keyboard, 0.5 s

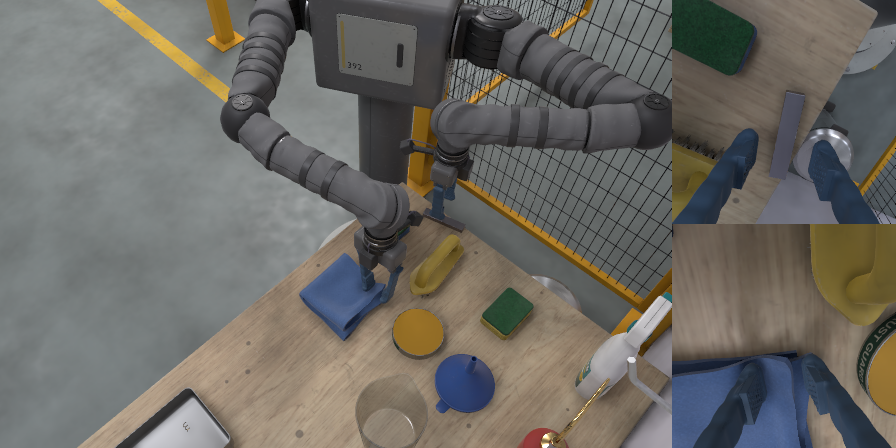R 39 1057 572, -2 99 -14, 75 -7 -66, 31. L 192 1014 762, 0 100 0, 48 0 87, 44. Camera 1086, -4 82 57, 100 5 0

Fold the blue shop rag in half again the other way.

R> a7 f2 w6 x24
